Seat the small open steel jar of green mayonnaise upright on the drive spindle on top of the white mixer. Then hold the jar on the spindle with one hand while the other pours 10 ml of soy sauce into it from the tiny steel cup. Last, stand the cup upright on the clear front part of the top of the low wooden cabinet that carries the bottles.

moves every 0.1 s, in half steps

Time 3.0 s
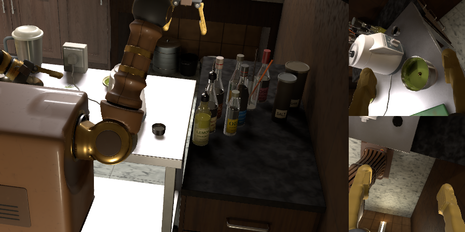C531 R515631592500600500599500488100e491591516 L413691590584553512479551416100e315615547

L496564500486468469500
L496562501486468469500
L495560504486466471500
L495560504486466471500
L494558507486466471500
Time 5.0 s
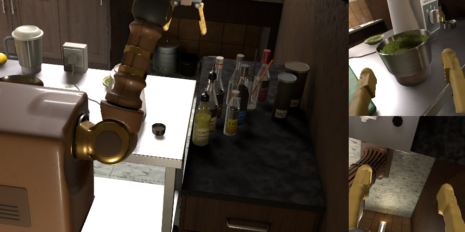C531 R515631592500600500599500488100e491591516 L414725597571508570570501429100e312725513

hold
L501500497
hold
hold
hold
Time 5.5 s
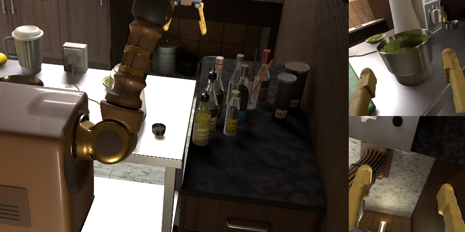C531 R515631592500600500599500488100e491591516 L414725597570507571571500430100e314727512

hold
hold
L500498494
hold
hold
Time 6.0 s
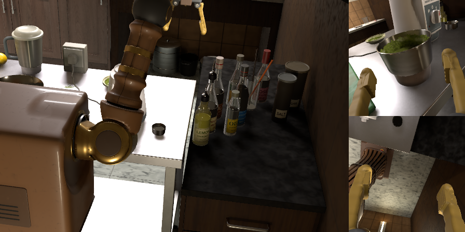C531 R515631592500600500599500488100e491591516 L414725597570507571571500430100e314727512

L500500494
hold
hold
hold
L501500497
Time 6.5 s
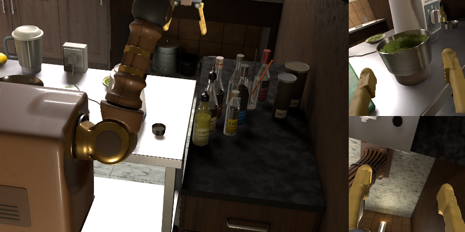C531 R515631592500600500599500488100e491591516 L414725597570507571571500430100e314727511

R498500494 L504502500
L509504505
L514506509
L519508514
L523510519
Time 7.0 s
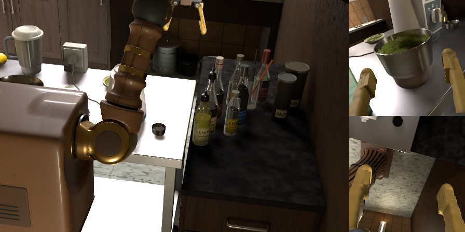C531 R515631592500600500599500488100e491591517 L417727599570507571571500430100e316728513

L525510520
L526510522
L525508520
L522506517
L521504515
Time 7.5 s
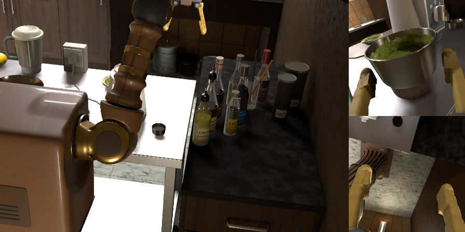C531 R515631592500600500599500488100e491591517 L421728603570507571571500430100e321729517

L519504514
L516502513
L513500510
L509498507
L507500506
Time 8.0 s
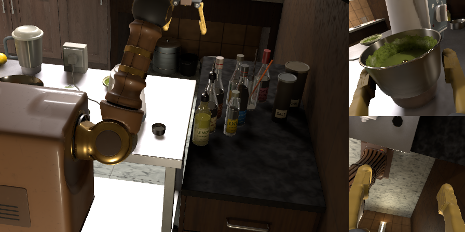C531 R515631592500600500599500488100e491591517 L424729606570507571571500430100e324729520

L505500502
hold
L503498497
L503498497500500500485
hold
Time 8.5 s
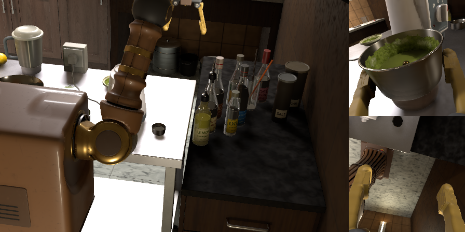C531 R515631592500600500599500488100e491591517 L425729607570507571571500430099e325729521

hold
hold
hold
hold
hold
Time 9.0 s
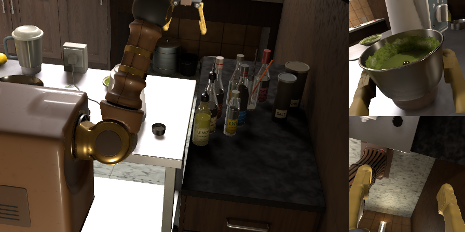C531 R515631592500600500599500488100e491591517 L425729607570507571571500430098e325729521

hold
L500496496
L500492496
L499484498
L499476498
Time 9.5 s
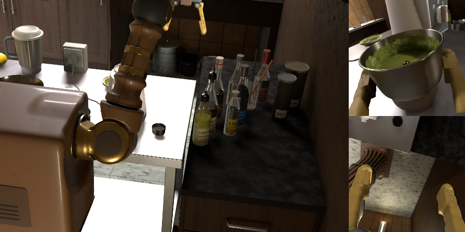C531 R515631592500600500599500488100e491591517 L425728607570508571571500430098e325729521

L499470498
L499468496
L499472496
L499478496
hold
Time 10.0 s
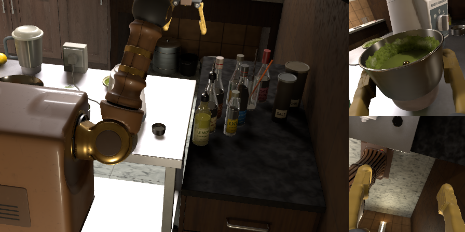C531 R515631592500600500599500488100e491591517 L425723607570508571571500430098e323727524

hold
hold
hold
R497502493 L500494496
R497504493 L500490496
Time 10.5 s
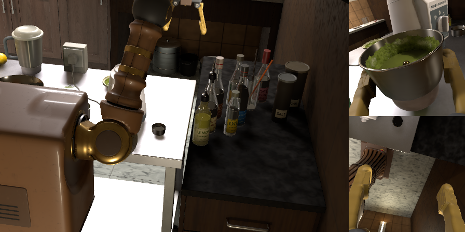C531 R515631592500600500599500488100e491591517 L425723608570508571571500430098e323727524

R496508495502498499500 L500480496502502499500
R497510497 L499470496
R497516499504496500500 L499458496
R496520501504496500500 L499450498500502500500
R494526502504494500500 L502438499
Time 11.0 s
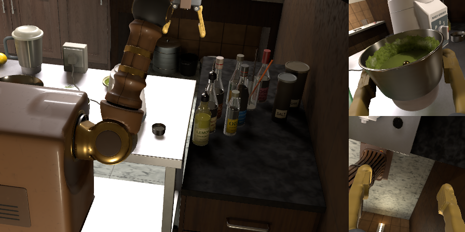C531 R515634593500600501600500490100e491590516 L425716608571507570570500429098e321724527

R491530504504492500497 L504428499500504500500
R490536506507492501500 L500420500
R490538506507490501497 L499414503502504499500
R490544506509490501500 L505406502
R488550507509490501500 L510400503502504499500
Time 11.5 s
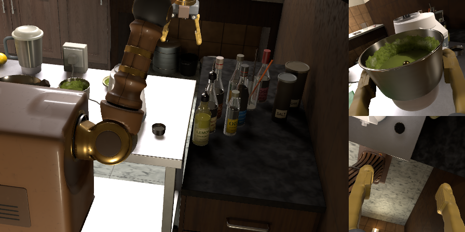C531 R513642595499600506600501497096e491590515 L425700609572507569569500428098e319716537

R489554511509488501500 L516400507500504500500
R490556513509488501496 L517404510500506500500
R492554512509486501500 L521414515
R489554511509486501500 L525420520502506499500
R489554511510486503500 L532428526
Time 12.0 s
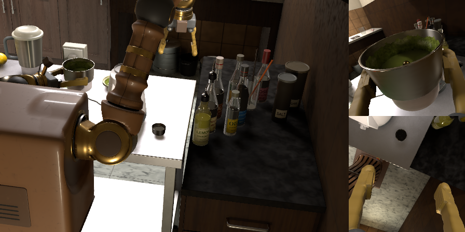C531 R511653599497599511600502506092e493590514 L429682612574507566567500425098e320705550

R488556509510488503497 L536434531502504499500e543452554
R488556509510488503500 L541442533500504500500e549456552
R488556507511488500500 L545448532500506500500
R488556507511486500500 L548456535
R488554509511486500497 L552460538502504499500
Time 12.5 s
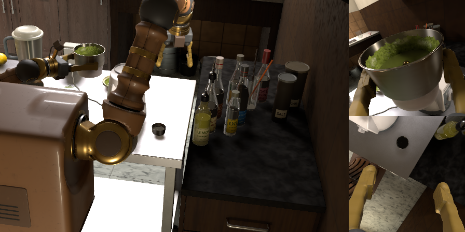C531 R509665602495598517599502515086e495591515 L438672620576507564564500423098e328697559

R491554510509486501500 L556468542502504499500
R492554512509488501500 L559474545502504499500
R490556513509488501500 L559482545500504500500
R488558513510488503497 L560490543500504500500
R487560512510486503500 L561496538500506500500
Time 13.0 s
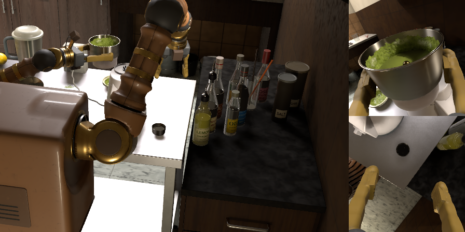C531 R507677605492597522597502524083e499594517 L450668630578507562562500421098e339689566

R489560511510486503500 L560500536
R487556512509488501500 L556506533500504500500
R488552513509488501500 L551512531500504500500
R487548512509488501500 L545518527500504500500
R491544510509490501497 L539520521502504499500
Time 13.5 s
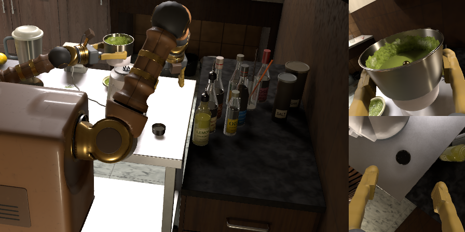C531 R505687608489596527595502532083e502598522 L460669638580507559560500420098e350684569

R492538507509490501500 L534522514500504500500
R491534504507492501496 L528520510500504500500
R492530501504492500500 L522518506500504500500
R494526500504494500500 L518516501
R496520500504496500500 L513514499
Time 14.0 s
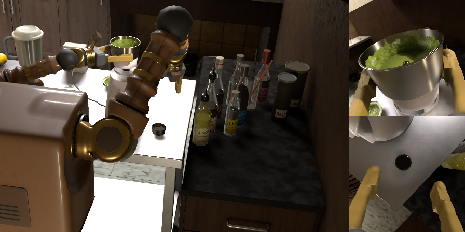C531 R503695610487594530593501538078e505602524 L465673642582507558558500418098e355682569

R495516498504496500500 L509512496500502500500
R497510497 L508510493
R499506496 L505508491
R500502496
hold
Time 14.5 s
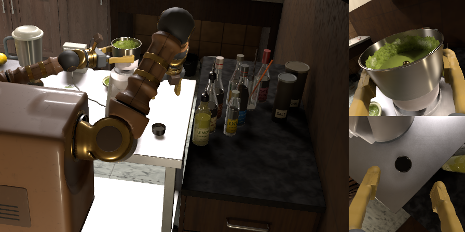C531 R503698611486594531592500539078e506603525 L466675643582507557557500418098e357682570

hold
hold
hold
R500496494
R499496492
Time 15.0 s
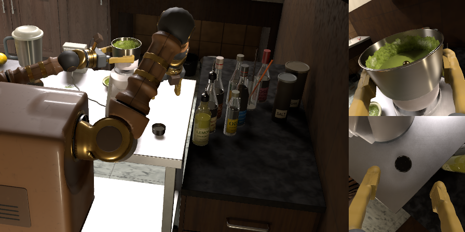C531 R503698610486594531592500539078e506603525 L466675643582507557557500418098e357682570

hold
hold
hold
hold
hold
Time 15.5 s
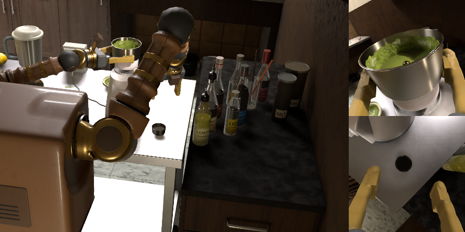C531 R503697610486594532592500539078e506603525 L466675643582507557557500418098e357682570

L502504488
L502506488
L503508490
L503510490
L503512490
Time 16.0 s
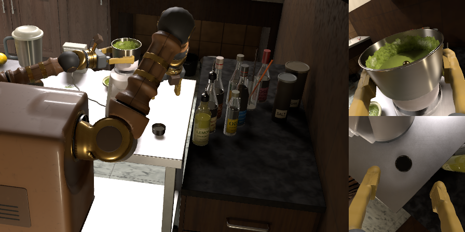C531 R503697610486594532592500539078e506603525 L466676644582506557557500418098e357683569

L502514488
L501514487
L501514487
L503512486
L503512486
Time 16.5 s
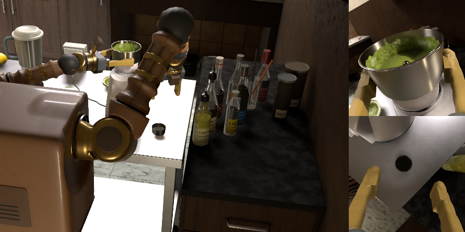C531 R503697610486594532592500539078e506603525 L466678644582506557557501418098e357684569

L505512485
L503514486
L503516486
L504518488496502500500
L503518486
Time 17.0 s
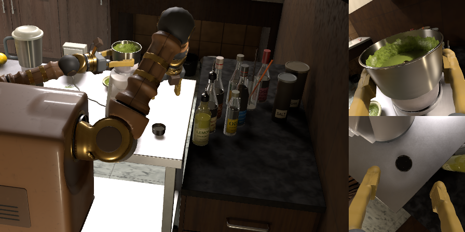C531 R503697610486594532592500539078e506603525 L466679644582505557557502418097e357685569

hold
hold
hold
hold
L504516488
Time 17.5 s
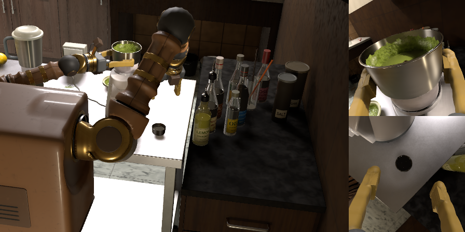C531 R503697610486594532592500539078e506603525 L466679644582505557557501418097e357685569

L504514488
L502512488
L504508488496502500500
L504506488
L504502488
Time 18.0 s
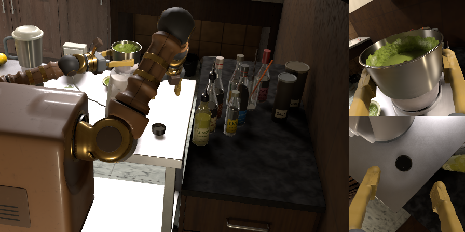C531 R503697610486594532592500539078e506603525 L466679644582505557557501418097e357685569

L502500488497502499500
L503500486
L503498486
L503496486497500499500
hold
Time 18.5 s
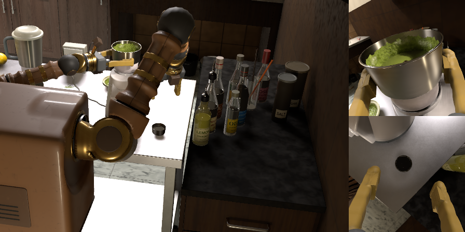C531 R503697610486594531592500539078e506603525 L466678644582505557557500418097e357685569

L503496486499502498500
hold
hold
hold
L503500486500500500500
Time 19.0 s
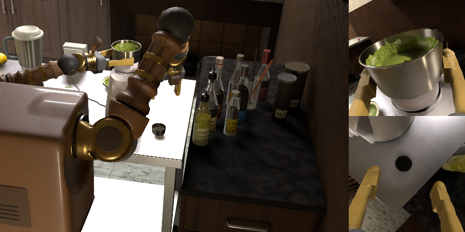C531 R503697610486594532592500539078e506603525 L466678644582505557557499418097e357685569

hold
hold
hold
hold
L504502488
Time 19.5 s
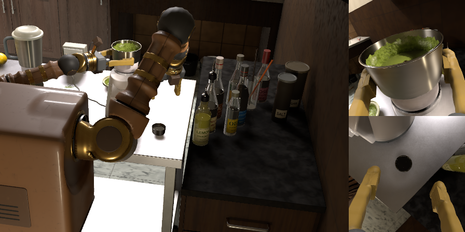C531 R503697610486594532592500539078e506603525 L466678644582505557557499418097e357685569

hold
L506502487
hold
hold
hold
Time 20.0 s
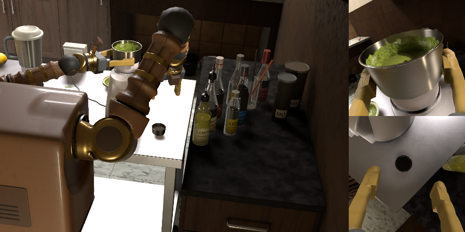C531 R503697610486594531592500539078e506603525 L466678644582505557557499418097e358685569

L503504486
L504506488
L504506488
L502506488
L501506487
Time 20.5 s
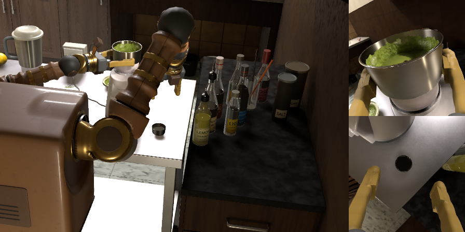C531 R503697610486594532592500539078e506603525 L466678644582504557557499418097e358686568

L501508487
hold
hold
hold
hold
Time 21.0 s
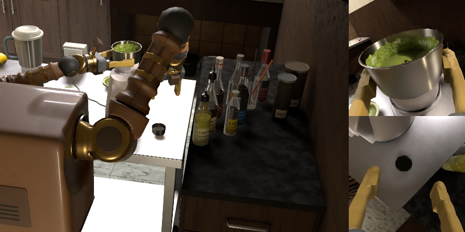C531 R503697610486594532592500539078e506603525 L466679644582504557557499418097e358686568

hold
hold
hold
L501506487
hold
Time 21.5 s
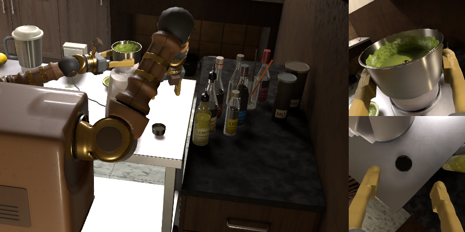C531 R503697610486594532592500539078e506603525 L466679644582504557557499418097e358686568

L500506485
hold
hold
hold
L500508485
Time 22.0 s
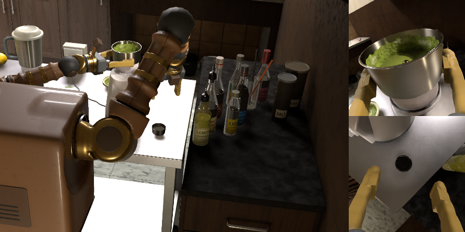C531 R503697610486594532592500539078e506603525 L466679643582504557557500418097e357686568

hold
hold
hold
hold
L504504488
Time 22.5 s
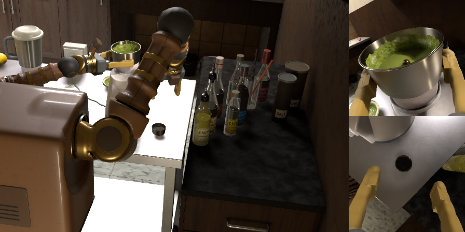C531 R503697610486594532592500539078e506603525 L466679643582504557557499418097e357687568

L504502488
L504500488
L504498488
hold
L501496487
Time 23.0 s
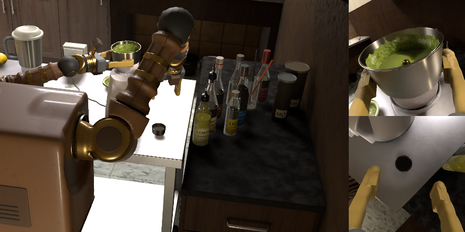C531 R503697610486594532592500539078e506603525 L466679643582505557557499418097e357686568

hold
hold
hold
hold
hold
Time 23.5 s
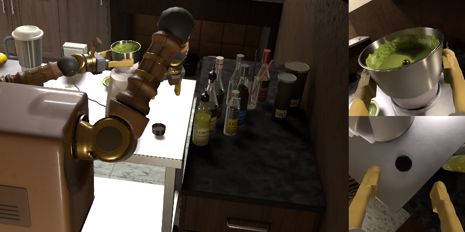C531 R503697610486594531592500539078e506603525 L466679643582505557557499418097e357686568

hold
hold
hold
L504500488
hold
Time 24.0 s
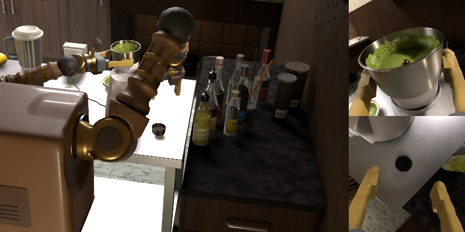C531 R503697610486594531592500539078e506603525 L466679643582505557557499418097e357686568

hold
hold
L501500487
L500500485
L500502485
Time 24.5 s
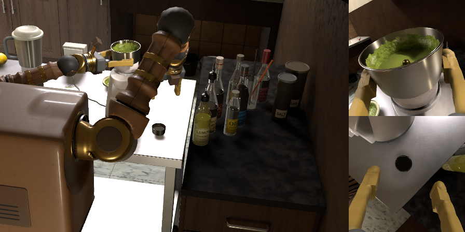C531 R503697610486594531592500539078e506603525 L465678643582505557557499418097e357686568

L500502485
L500502485
hold
L501502487
hold
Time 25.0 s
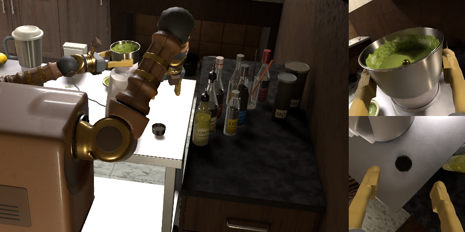C531 R503697610486594531592500539078e506603525 L465679643582505557557499418097e356686568

hold
hold
hold
hold
L501502487
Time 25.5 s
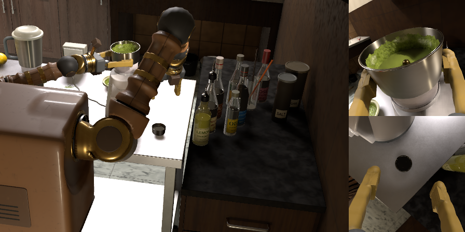C531 R503697610486594531592500539078e506603525 L465679643582505557557499418097e356686568

L501504487
hold
L504504488
hold
hold
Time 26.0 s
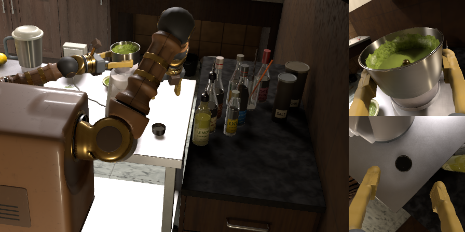C531 R503697610486594531592500539078e506603525 L465680643582505557557499418097e356687568

hold
hold
L503502486
hold
L503502486498502501500
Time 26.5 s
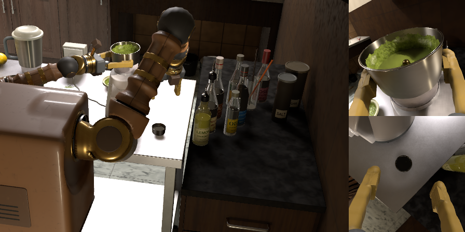C531 R503697610486594531592500539078e506603525 L465680643582505557557499418097e356687568

L503502486497502503500
L503504486
L504506488497500503500
L504506488497500503500
L504506488496502506500
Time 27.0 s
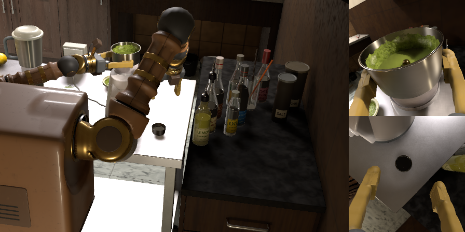C531 R503697610486594532592500539078e506603525 L466680643582507557557499418097e356685569

L504508488
hold
L503508486497500503500
hold
hold
